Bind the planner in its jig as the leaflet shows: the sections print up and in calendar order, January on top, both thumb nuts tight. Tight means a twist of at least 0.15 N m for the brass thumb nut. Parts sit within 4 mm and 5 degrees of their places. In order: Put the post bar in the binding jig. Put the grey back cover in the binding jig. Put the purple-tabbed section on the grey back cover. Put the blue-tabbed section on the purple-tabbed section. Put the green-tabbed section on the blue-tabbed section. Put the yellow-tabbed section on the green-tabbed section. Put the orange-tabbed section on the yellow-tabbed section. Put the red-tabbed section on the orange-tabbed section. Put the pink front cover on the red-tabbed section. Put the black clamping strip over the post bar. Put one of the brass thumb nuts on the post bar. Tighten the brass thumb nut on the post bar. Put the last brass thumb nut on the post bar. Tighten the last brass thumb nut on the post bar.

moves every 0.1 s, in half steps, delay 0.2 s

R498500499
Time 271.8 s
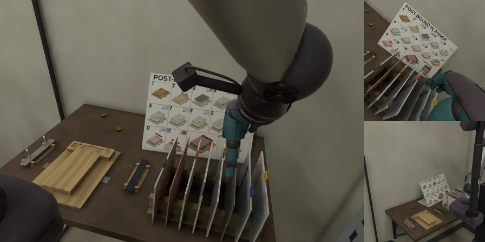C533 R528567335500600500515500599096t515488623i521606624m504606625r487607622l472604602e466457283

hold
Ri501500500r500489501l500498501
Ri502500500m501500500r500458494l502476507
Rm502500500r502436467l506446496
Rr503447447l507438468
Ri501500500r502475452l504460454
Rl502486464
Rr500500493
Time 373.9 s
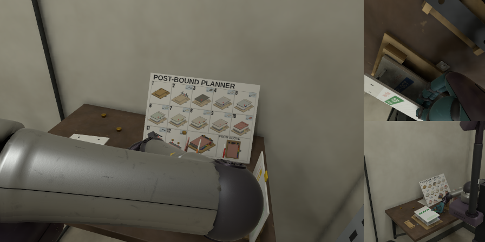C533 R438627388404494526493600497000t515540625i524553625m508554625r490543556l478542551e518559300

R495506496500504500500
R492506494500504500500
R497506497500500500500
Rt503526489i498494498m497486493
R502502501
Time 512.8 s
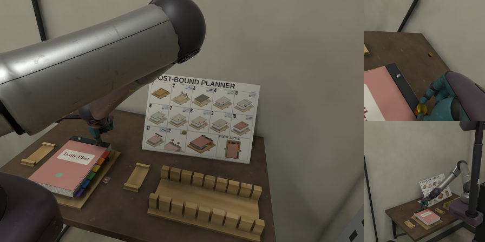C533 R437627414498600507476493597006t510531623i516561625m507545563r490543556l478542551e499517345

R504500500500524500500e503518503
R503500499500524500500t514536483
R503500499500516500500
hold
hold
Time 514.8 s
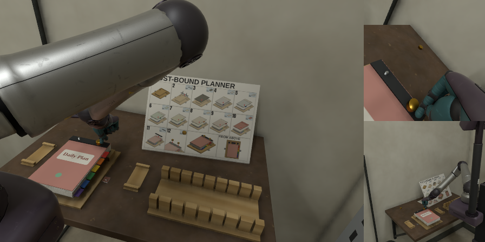C533 R441627414500600507490493599000t509555618i520534617m506545571r490540561l479540555e500519345

Ri503486490m500500497r500501497l500500498
Rt509517491i502489493m500500498r500500499
Rt507499500i499506502m500499500r500500502l500500502
Rt505476506i497524507m500499501r500500504l500499504
Rt504471506i496536508m500497505r500500504
Rt504470506i495537508m500498504
Rt505477504i495537508r500500502l500500502
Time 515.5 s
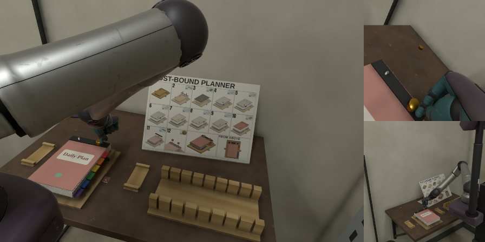C533 R441627414500600507490493599000t509549619i520537617m506545570r490540561l479539556e500518345

R496502500t504489501i497521502m500500501r500500502
Ri499505500l500500502
Ri500498500r500500502
Rl501500502
hold
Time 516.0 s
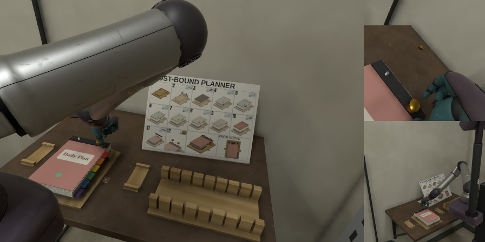C533 R441627415500600507490493599023t515521624i514576625m506544574r490540565l478539558e500518345

hold
R486500496501482503500t500502500
R477498492501468503500t501507499i501493499m500500499r500500499l500500498
R477498492501456503500t500503500i500497500m500499500r499500500l500500499
R485498493500452500500t501510498i501490498m500500498r500500498l500500498
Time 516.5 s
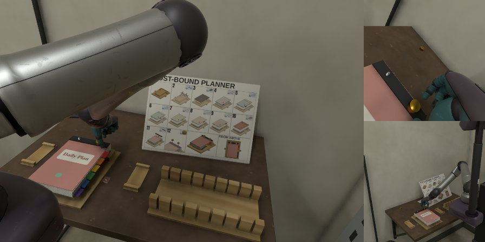C533 R439627414499600507484493598020t515523624i515572625m506544574r490540566l479539560e500518345

R493498497500452500500t500501500i500500501m500500501r500500501l500500501
R497498497500452500500t500506499i500494499m500501498r500500498l500500499
R499496497499452502500t499495501i499504501m500500502r500500501l500500501
R502496496499454502500m500500501r500500501
R501496498500466500500t499494501
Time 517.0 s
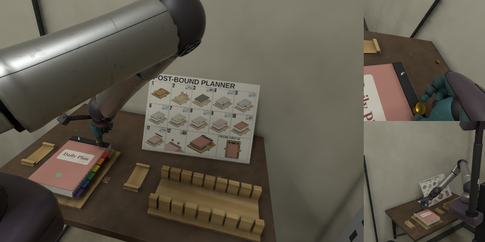C533 R437627414496600507453492588011t515528623i515566624m506544572r490540564l479539558e498513345

R501498498500480500500t500497501
Rt500499500
hold
hold
hold
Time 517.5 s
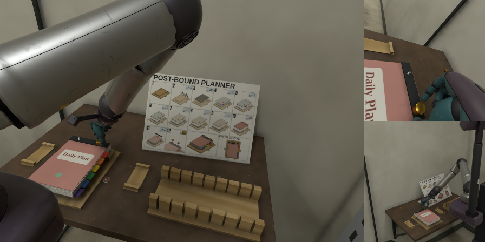C533 R437627414495600506440493580018t515523624i515570625m506543574r490540566l479539559e497512346

R499500497
R497502497t500504500i500496500
R497502497498500499500
hold
R499500497t500503500i500496500
Rt500503500i500496500
Rt500503500i500496500
Rt500504500i500498500
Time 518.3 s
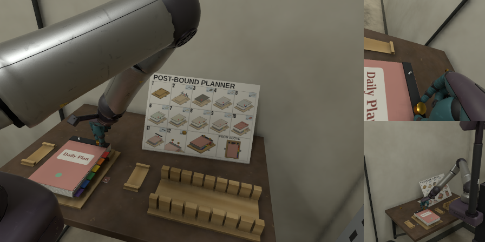C533 R437627414496600505440493580012t515527624i515565625m506543574r490540566l479539559e496511346

Rt500504500i500501500
Rt500504500
Rt500502499i500495499
Rt501507498i501490498m500500498r500500498l500500498
Rt501512496i502486496m500500497r500500497l501500497
Rm500500497
Rt501512496i502487496m500500497r500500497l501501497
Rt501512497m500500497r500500497
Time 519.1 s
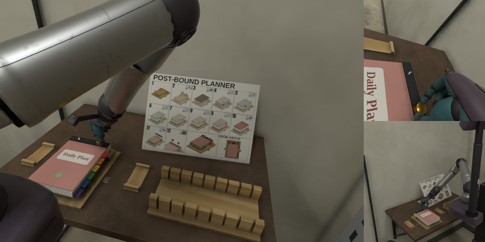C533 R437627414496600505440494580007t515531624i515563625m506543571r490540563l479539557e496511346

Rt502516496i503484495m500500497l500500498
Rt503527490i505473489m500500497r500500497l500500498
Rt504535484i507466483m500500497l500500498
Rt504535483i507465482m500500497r500501497l500501498
R499500497502502501500t504535483i507465482m500500497l500501498
R499500497502514501500m500500497
R499498497500530500500m500501498r499501499l500501499
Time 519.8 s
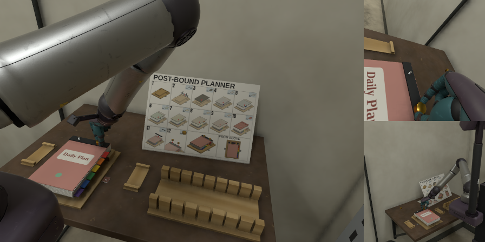C533 R437627414496600505441493580005t515532624i515562625m507544565r490541558l479541552e496511346

R499498497500542500500e511516494
R499498497500546500500
R499500497501548498500m500501499r500501499e515532496
R501500498501546498500
R501500498501536498500
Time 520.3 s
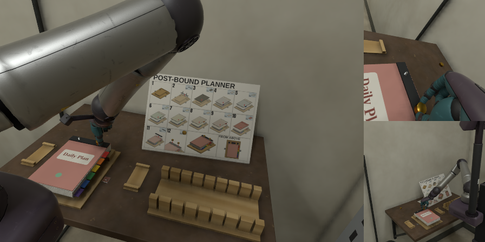C533 R437627413497600506462493592005t511533623i516562625m507545563r490542557l478541552e498514345

R503498499t511535484r500501499l500500499
hold
hold
Rt513535483
hold
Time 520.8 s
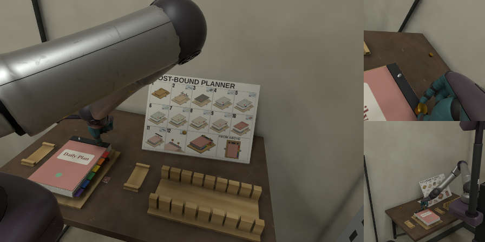C533 R437627413498600507476493597006t509533623i517561625m507545562r490543556l478542551e499517345

R501500498500502500500
R501500498500514500500t514535483
R503500499500524500500
R503498499500524500500
hold
Rt515535483i506466482
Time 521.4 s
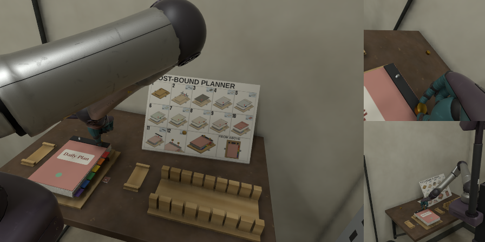C533 R437627414499600507485493599006t510532623i517561625m507545562r490543556l478542551e499519346

hold
R499500497
R499500497
Rt510528489i505474489
Rt500509497i501491497
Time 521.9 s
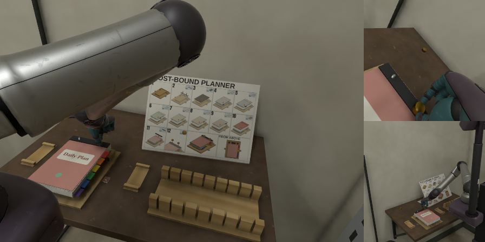C533 R438627414500600507488493599005t516533624i516561625m507545562r490543556l478542551e499519346

Rt494498500i500503500
Rt494495500i500504500
Rt496494500i500505500
Rt500488500i500511500m500499505r500498504l500499504
Rt503490500i500511500m500499506r500499504l500499503
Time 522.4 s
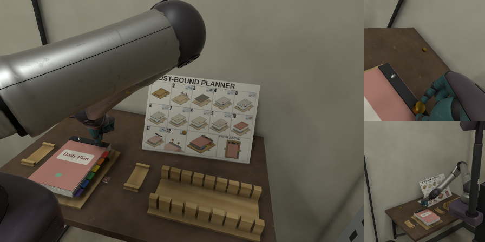C533 R437627414499600507488493599011t512529624i515565625m507545562r490543556l478542551e499519346

Rt503494500i500506500r500498507l501498506
Rt502499500i499500500m500500506l501499503
Ri500498500m500500506r500500504
Rm500499505r500500502l500500502
Rm500500502r500500502
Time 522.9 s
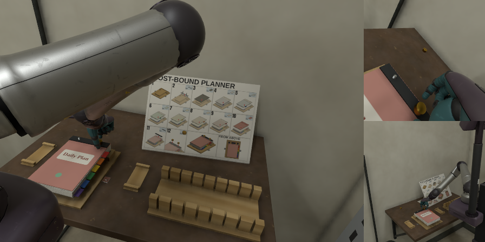C533 R437627414499600507488493599023t514520624i515573625m507544571r490541563l479539556e499519346

Rm500500501r500500502
Rr500500502l500500502
hold
Rl501500501
hold
Rt501501500
R501494498t501505500i500495500m500500499r500500499l500500499
R501488498t501500500i500501500m500500501r500499500l500499500
R500474500492500499500i500501500
R498458495486500498500t500497500i500503500l500500501e460422510
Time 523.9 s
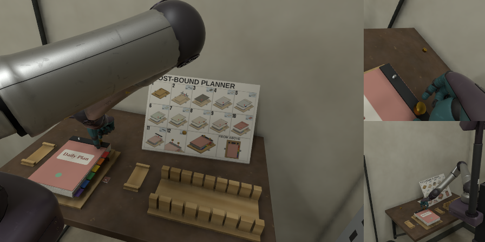C533 R437627414499600507488493599019t515523624i515571625m507544573r490541566l479539559e499518346

R491436472i500502500
R485422447
R485436445496500500500
R491460461
hold
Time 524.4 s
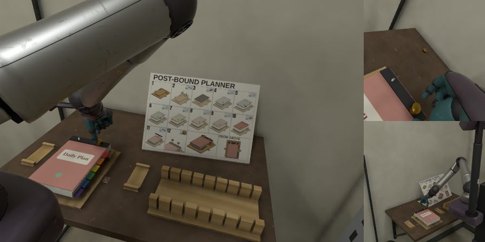C533 R436617409500600501488499599023t515520624i515574625m507544575r490540566l479539560e494503344

hold
R499498497500500500500
hold
hold
B500501501
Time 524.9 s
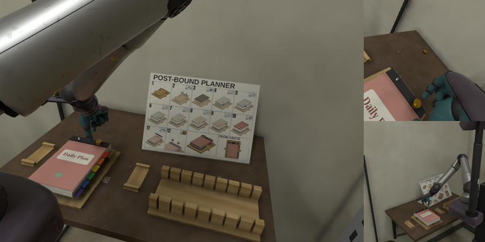C533 R435614406500600500488500599024t515520624i515574625m507544575r490540566l479539560e493500343

B501509501
B502521500
B502529499
B502525500
hold
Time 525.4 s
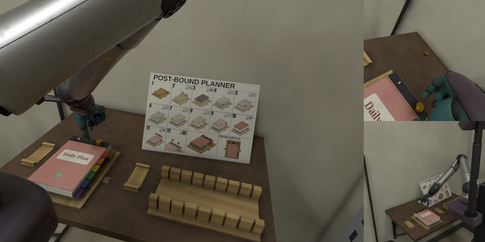C533 R429614408500600500488500599024t515520624i515574625m507544575r490540566l479539560e487500345

hold
hold
hold
hold
hold
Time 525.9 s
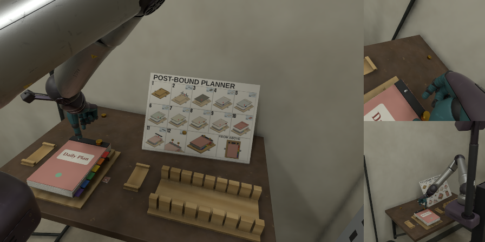C533 R426614408500600500488500599024t515520624i515574625m507544575r490540566l479539560e484500345

hold
hold
R497504540500502500500
R493510583500506500500e461512548
R489514620500508500500e441518568
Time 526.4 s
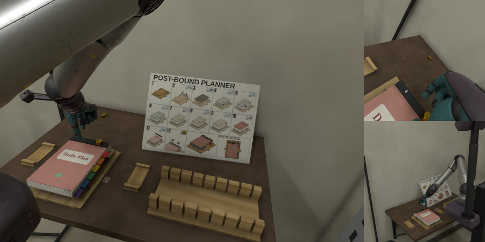C533 R425614409500600500488500599024t515520624i515574625m507544575r490540566l479539560e483500346

R487516635500510500500e435524571
R486516637502510501500
R486516637502510501500
R488514637503510499500e423538568
R487514639503510499500e425548565
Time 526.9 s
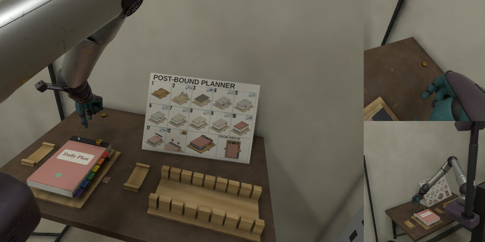C533 R423618437500600499495501600024t515520624i515574625m507544575r490540566l479539560e471504359

R487514639503510499500e433564560
R487516639502510501500e439582558
R488516637502508501500e446598552
R489522636502508501500e443614549
R490534629502508501500e435634545
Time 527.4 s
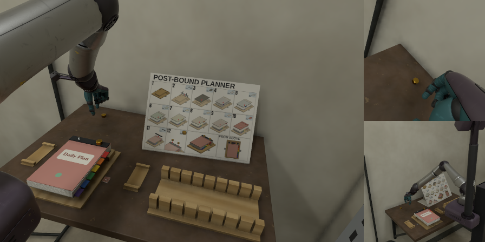C533 R421621464500600500501500600024t515520624i515574625m507544575r490540566l479539560e458517371

R492552615501510498500
R494572585
R500580553
R502564525
R505538509
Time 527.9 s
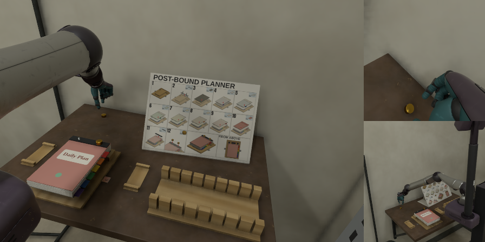C533 R419631483500600499505501600024t515520624i515574625m507544575r490540566l479539560e444542378

hold
hold
hold
hold
hold
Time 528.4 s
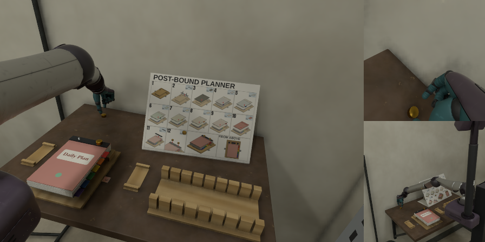C533 R419636485500600500506500600024t515520624i515574625m507544575r490540566l479539560e441548378

hold
R502498495
R505496494
hold
hold
R502498496
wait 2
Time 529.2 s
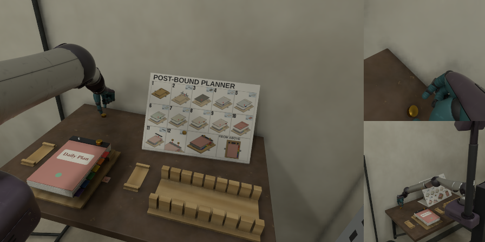C533 R420636484500600500506500600024t515520624i515574625m507544575r490540566l479539560e442547378

hold
R500516496
R500532496
R500540496499500502500
R499534497
R499524497
R499514497
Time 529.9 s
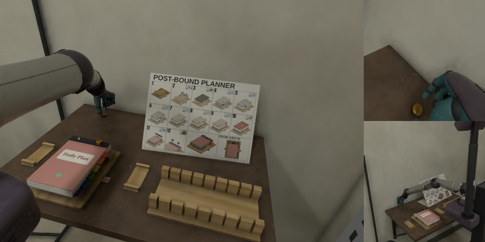C533 R419641484500600499506501600024t515520624i515574625m507544575r490540566l479539560e440552378

R502508496
hold
hold
Rt500504500i500496500
hold
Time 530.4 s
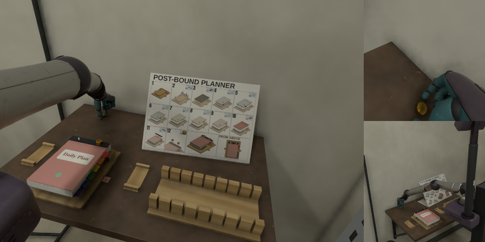C533 R419643484500600499506501600024t515520624i515574625m507544575r490540566l479539560e439554378

Ri500496500
Rt500503500i500496500
Rt500503500i500496500
Ri500496500
Rt500503500i500496500
Rt500503500i500496500
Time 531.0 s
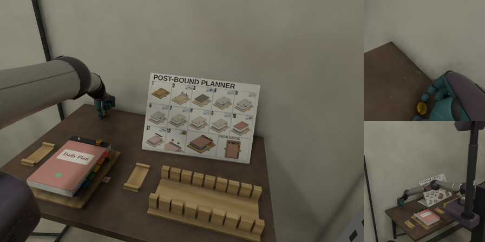C533 R419643484500600499506501600015t515526624i515568625m507544575r490540566l479539560e439554378

Ri500496500
Rt500503500i500495500
Rt499503500i500495500
Rt500499500i500499500
Rt500504499i501495498m500500499r500501499l500500499
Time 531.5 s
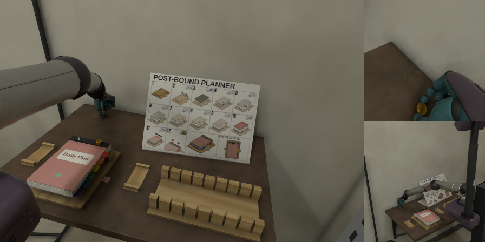C533 R419643484500600500506500600010t515529624i515563626m507544575r490540566l479539560e439554378

Rt501510497i501490496m500500497r500500497l501500497
Rt501513497i502488496
Rm500500497r500500497
Rt501513497m500500497r500500497l501500497
Rm500500497r500500497
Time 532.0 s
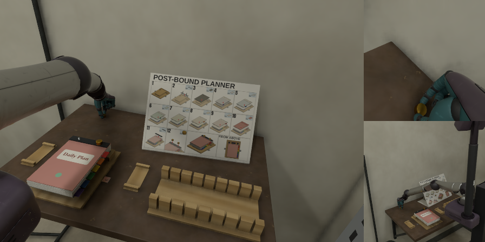C533 R419643484500600499506501600008t515529624i516561625m507544572r490540564l479539557e439554378

Rm500500497r500500497
Rm500500497r500500497l500500498
hold
R502494496m500500497r500501497l500501498
R502474496
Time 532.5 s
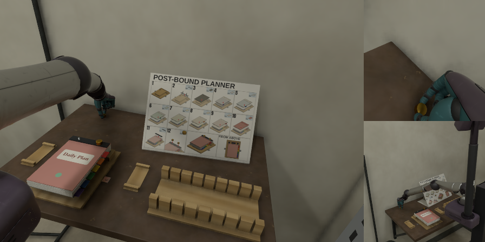C533 R419643484500600499506501600008t515530624i516561625m507544567r491540559l479539553e439554378

R502448496t501508498i500493498m500500497
R500412496t501504499i500496499m500501498r499502499l500501499
R497388488m500500499r499502500l500501500
R486384463500490500500m500500501
R478400433500480500500r500500501l500500501
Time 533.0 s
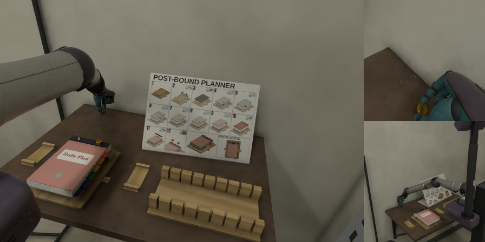C533 R419631484500600500506500600009t515529624i515562625m507545564r490542557l479541552e443545378

R465430403500470500500t501506498i501494498
R457458382500464500500t501508498i501493498
R452478368500460500500t501509498i501491498m500500499r500501499l500500499e550408468
R448488362499458502500t501510497i502490497m500501498l500501499
R447492361497458501500t501511497i502489497r500501498
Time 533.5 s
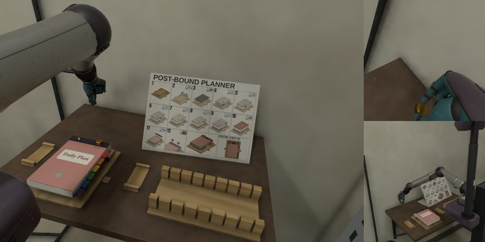C533 R412619468500600501488499599008t516530624i515562625m507544565r490542558l478541553e456523373

R447494361497458501500i502488496l500501499
R447494360497458501500
R454494360497458501500t501511497
R472494364499456502500
R494496372499456502500
